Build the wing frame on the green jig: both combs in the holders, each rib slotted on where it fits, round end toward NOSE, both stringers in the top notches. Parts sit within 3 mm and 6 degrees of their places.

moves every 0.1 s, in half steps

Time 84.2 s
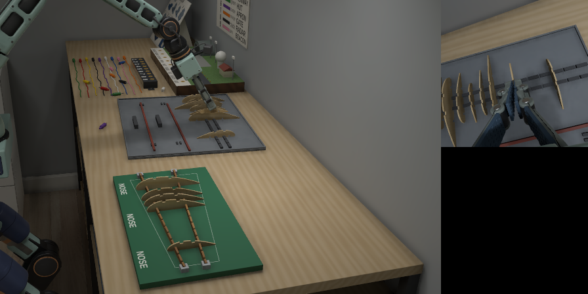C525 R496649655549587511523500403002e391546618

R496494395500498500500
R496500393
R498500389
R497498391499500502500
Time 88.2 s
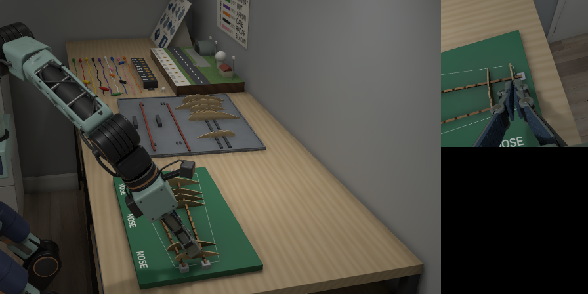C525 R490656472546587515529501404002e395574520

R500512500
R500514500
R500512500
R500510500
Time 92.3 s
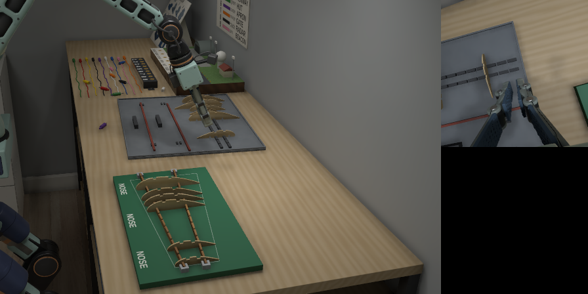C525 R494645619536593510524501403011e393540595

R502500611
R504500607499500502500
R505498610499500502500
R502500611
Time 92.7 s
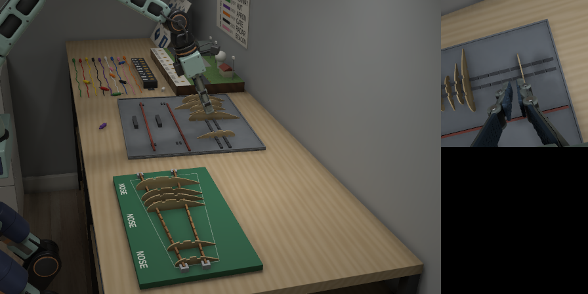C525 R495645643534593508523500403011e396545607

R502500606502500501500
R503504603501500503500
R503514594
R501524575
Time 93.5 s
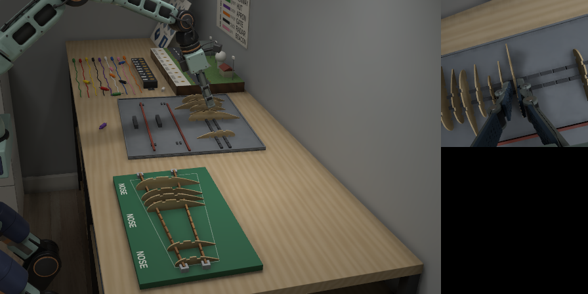C525 R496653672533594508523500403011e401559624

hold
R500500500
hold
R500502500500502500500
R500508500
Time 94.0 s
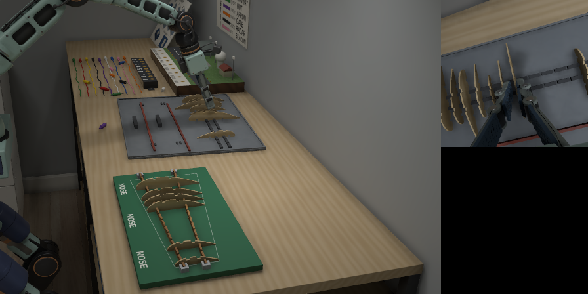C525 R495653672533594508523501403011e401559624

R500516500
R501522498
R501524498
R500522500
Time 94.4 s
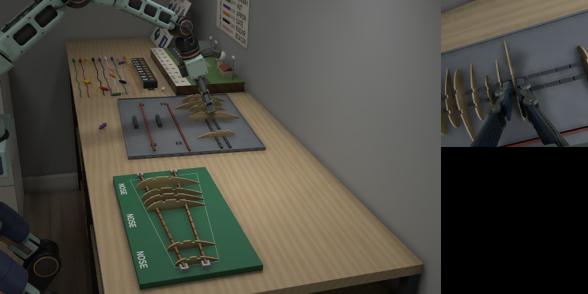C525 R495657672533594508522500403011e402560624

R500516500
R500508500
hold
hold
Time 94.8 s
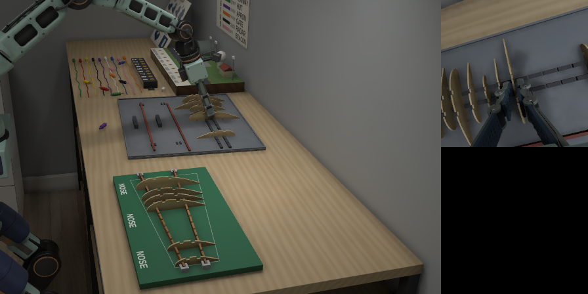C525 R496660672533594508522500403011e402561625

hold
R500498500500500500489
hold
R500500500
hold
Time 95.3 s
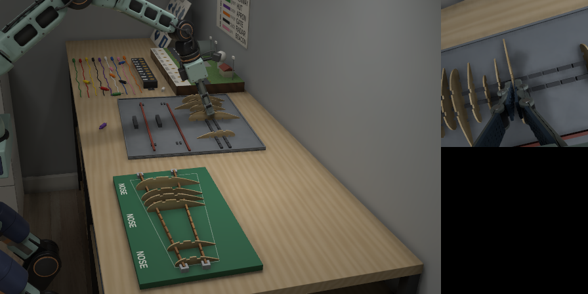C525 R496659672533594508522500403003e402561625

hold
hold
R500494500
R500480500
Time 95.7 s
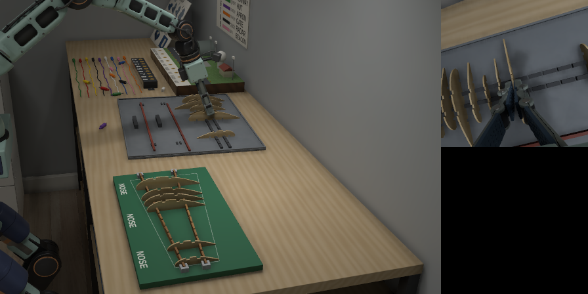C525 R495659672533594508522500403002e402561625

R498462495
R495448482
R489442462
R482442439
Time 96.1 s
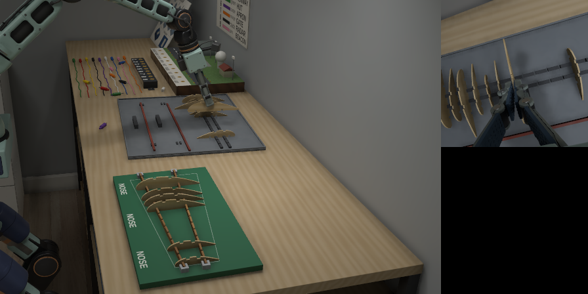C525 R494649668534594508522501403002e399554621

R478448419
R475456410499498502500
R474462404
R473466402
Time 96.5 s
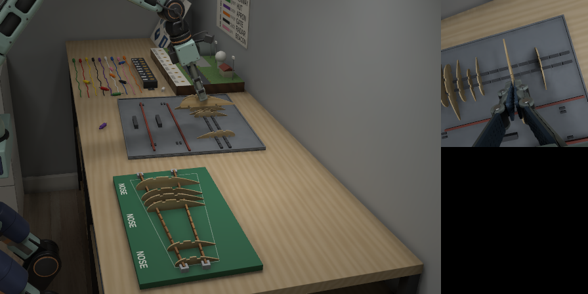C525 R489639649534594509523501403002e391542608

R471472401497498501500
R471478401
R472482399499498502500
R472486397
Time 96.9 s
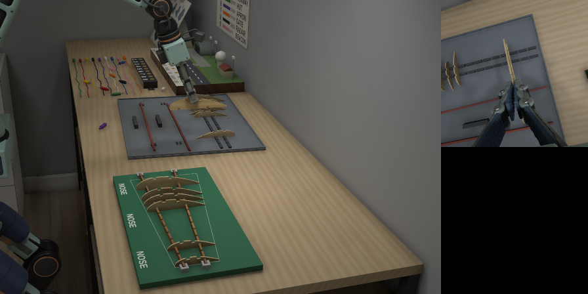C525 R482634627534594509525500403002e382534597

R472490399499498502500
R471496401
R471504396499498502500
R471510396
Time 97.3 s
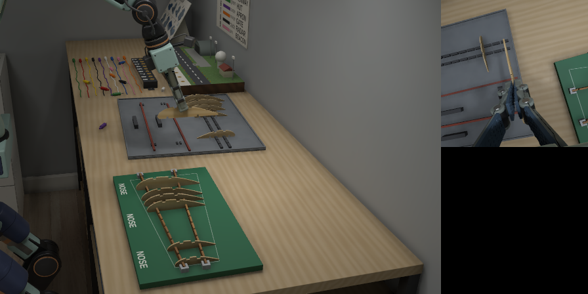C525 R476633605533594510526500404002e374530588

R472514397
R472518399499498502500
R473524402
R473530402
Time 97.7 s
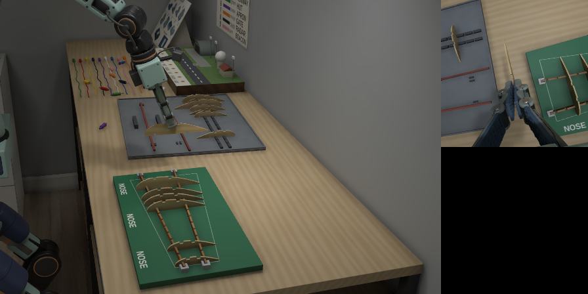C525 R470637583532594510528501404002e370528582

R474536409498500499500
R478544419
R482548439
R490550460
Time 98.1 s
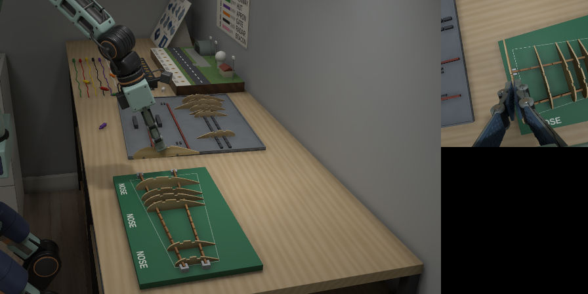C525 R465646566533594510528500404002e372529577

R492546479
R497532492500500500500
R498518499
R500508500
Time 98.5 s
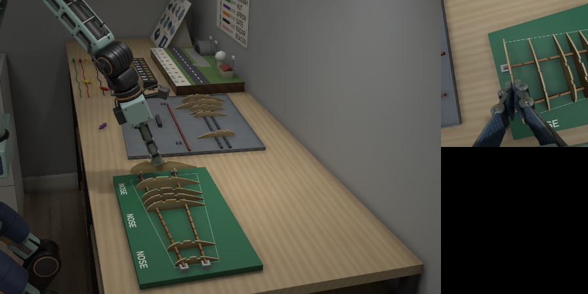C525 R464653563533594510528500404002e376531575

hold
hold
R500502500
R502506501498500499500
R502510501
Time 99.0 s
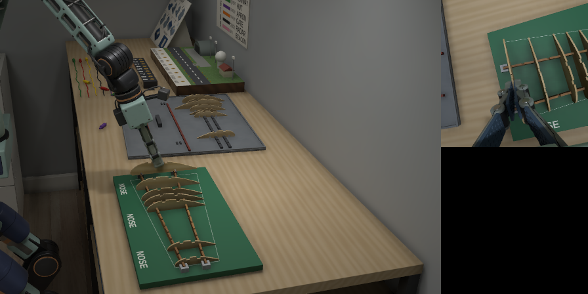C525 R464654563533594509528500404002e377531575

R499512502
R500514500
R500514500
R500510500
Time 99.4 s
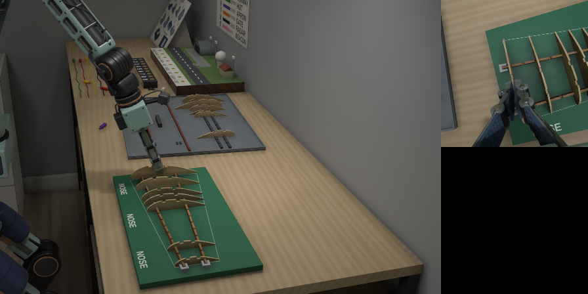C525 R464657563533594509528500404002e379532574

R500506500
hold
hold
R500502500500500500514
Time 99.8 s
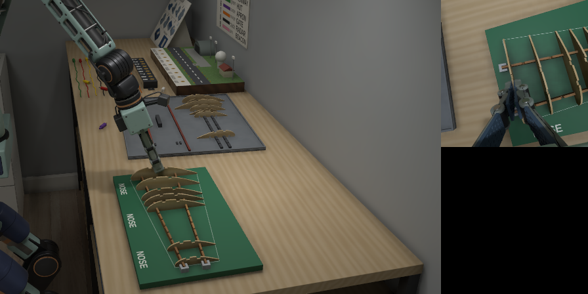C525 R464658563533594509528499404002e379532574

R500502500500500500505
hold
hold
R500498500
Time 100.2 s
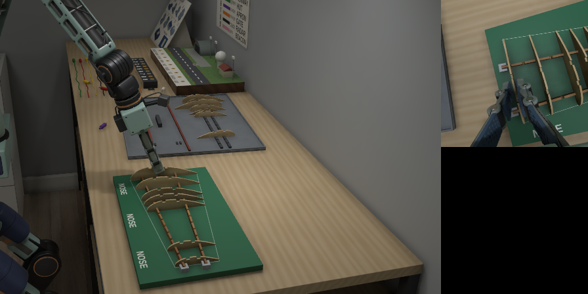C525 R464658563533594509528499404011e379532574

R500486500
R501472503
R503458512
R507452528
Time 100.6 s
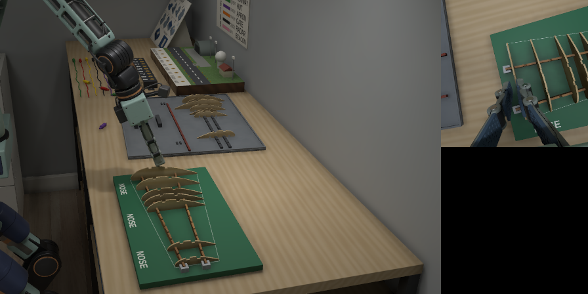C525 R464651565533594509528499404011e376530575

R514462557
R520476582
R525490595
R528496603500502500500
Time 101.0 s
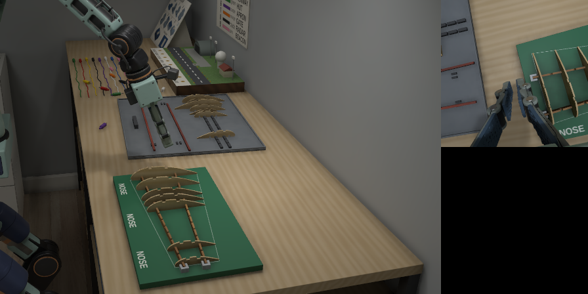C525 R469646582533594509528499404011e374530581

R527502605
R525502604
R525502604502502501500
R526500602
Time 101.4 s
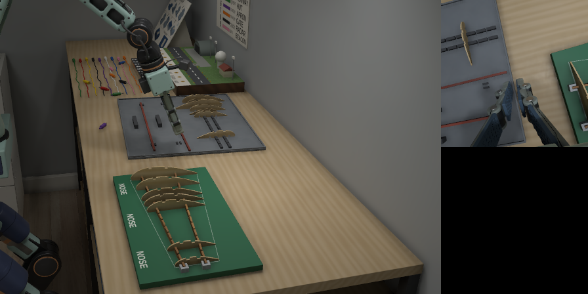C525 R475647605532594508526500403011e379532589

R528502603
R525502604501502498500
R524502601
R526500602
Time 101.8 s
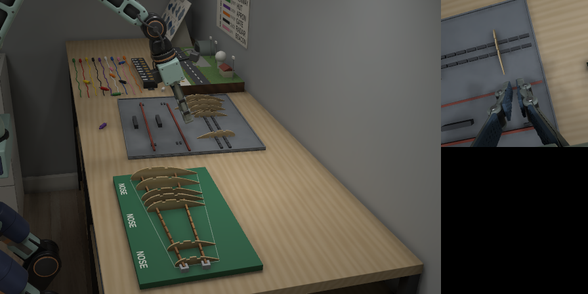C525 R480647628533594508525499403011e384536599

R528502603503502499500
R526502602
R526502602
R526502602500500500500
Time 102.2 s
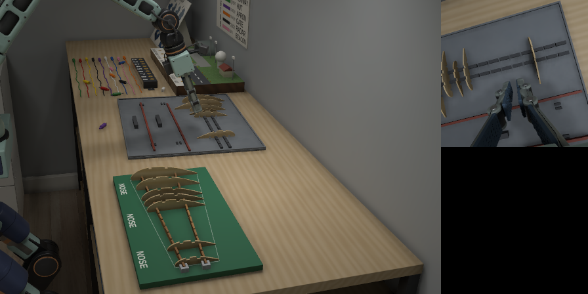C525 R486647650533594508524500403011e390543611

R525502599500502500500
R526502602
R525506595
R522514583
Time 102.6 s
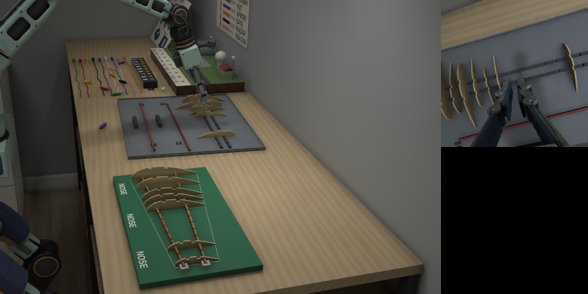C525 R491648671532594507523500403011e396553623

R517524565
R511530547
R508528526
R504524511
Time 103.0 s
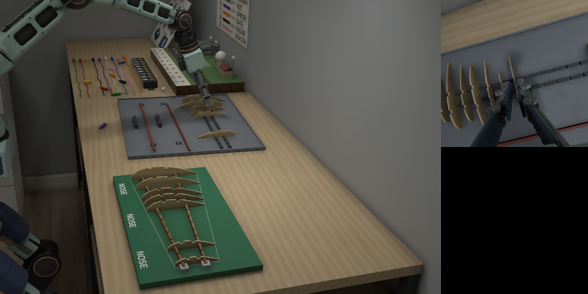C525 R494654679533594507523500403011e400562629

R502512501
hold
hold
hold
R500508500500502500500
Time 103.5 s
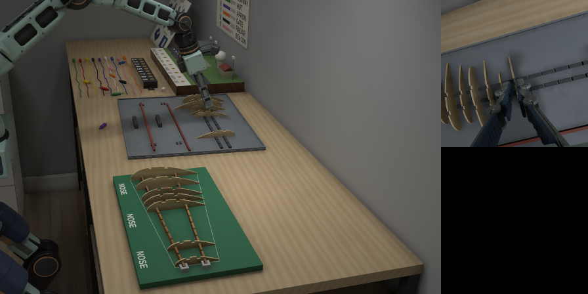C525 R494655679533594508523500403011e400562629

R498516499499502497500
R498524499
R499522502
R500520500
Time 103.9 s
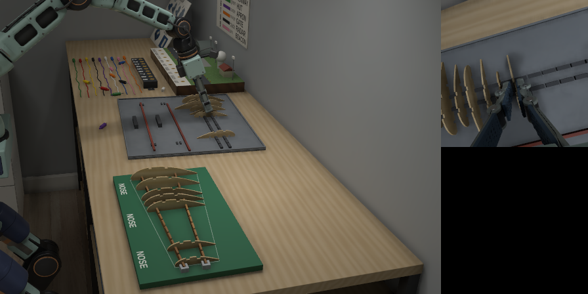C525 R494659679534594507522499402011e400563631

R500516500
R500508500
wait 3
R500500500500500500489
hold
hold
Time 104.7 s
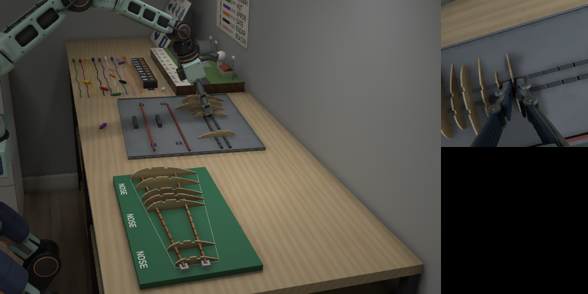C525 R494662679534594507522499402011e400564631

hold
hold
hold
hold
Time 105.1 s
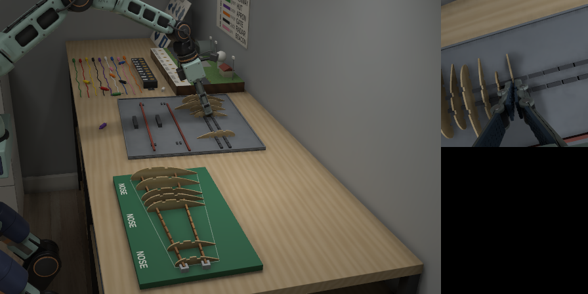C525 R494662679534594507522499402002e400564631

hold
hold
hold
R500492500
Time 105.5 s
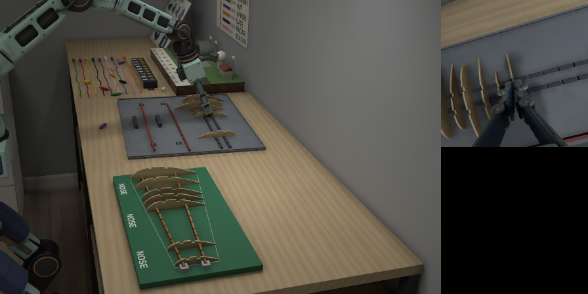C525 R494662679534594507522499402002e400564631

R500480500
R499462493
R498448479
R498444457
